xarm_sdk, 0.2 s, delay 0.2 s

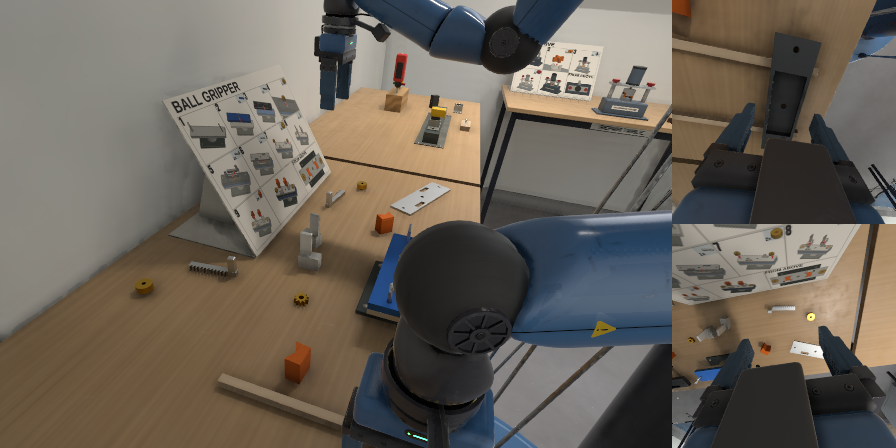R 530 -319 236, 0 0 -100, 0 -100 0, 94. L 266 275 62, 0 0 -100, -100 1 0, 80. Base. Camera 292 459 426, 23 -82 -52, -95 -30 6
right.set_servo_cartesian([529.6, -318.8, 236.5, 180.0, 0.0, 0.0])
right.set_gripper_position(850)
left.set_servo_cartesian([265.9, 275.4, 62.2, 179.9, 0.0, -90.4])
left.set_gripper_position(719)
base.move(0.0, 0.0, 0.0)

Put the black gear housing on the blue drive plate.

right.set_servo_cartesian([529.8, -318.8, 236.4, 180.0, 0.0, 0.0])
left.set_servo_cartesian([267.1, 275.4, 43.8, 179.9, 0.0, -90.4])
left.set_gripper_position(647)
base.move(0.1, 0.0, 0.0)
